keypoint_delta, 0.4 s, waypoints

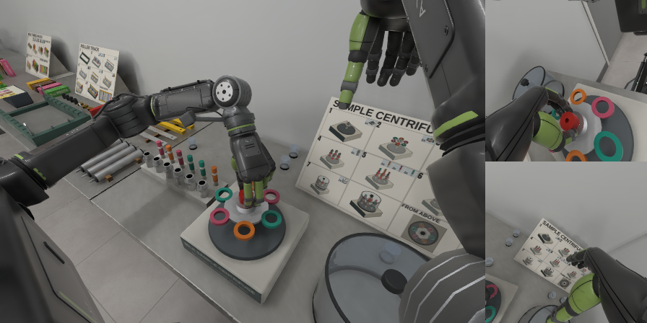R 169 129 328, 0 100 0, 67 0 74, 96, tips 15 -12 123, 21 106 124, 4 106 125, -13 107 122, -28 104 102. L 0 381 356, 0 100 0, -38 0 92, 24, tips 16 -27 124, 24 -66 125, 7 -65 125, -10 -42 56, -22 -41 51. Base. Camera 550, -2 62 78, 100 3 0

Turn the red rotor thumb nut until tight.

R500499499500501501500501501 L500501500521500488480500511t503469489i498516495m499514494r500501501l501500500 B500500500
